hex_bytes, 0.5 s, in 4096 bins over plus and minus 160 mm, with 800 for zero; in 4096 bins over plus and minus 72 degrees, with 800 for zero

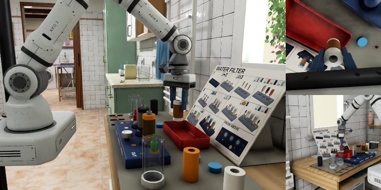R 133 187 805, 0 100 0, -74 0 68, 37. Base. Camera 309, 0 18 98, 100 0 0

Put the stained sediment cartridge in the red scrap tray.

7F67F89EF800800800C23800800800
